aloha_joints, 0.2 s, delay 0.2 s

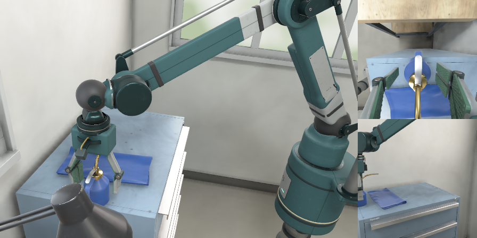R joints -31 40 116 0 90 124, 858 505 68, 1 0 -100, 100 -4 1, 115. Torso joints 180. Camera 550 1191 718, 9 -87 -48, -98 -15 9
[-0.548, 0.692, 2.033, -0.001, 1.565, 2.156, 0.70, 0.180]

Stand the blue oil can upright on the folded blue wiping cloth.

[-0.548, 0.691, 2.033, -0.001, 1.565, 2.156, 0.35, 0.180]
